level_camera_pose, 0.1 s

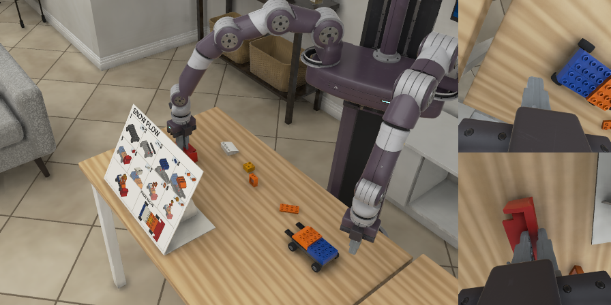R -155 1103 1375, 0 100 0, -80 0 -60, 11. L 372 1067 876, 0 100 -1, -87 0 49, 0. Base. Camera 1159, 1 63 77, 100 -1 0
R461776594500600500420500440011 L593767469500600499413500549000 B500500500

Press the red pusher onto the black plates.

R461776594500600500420500440008
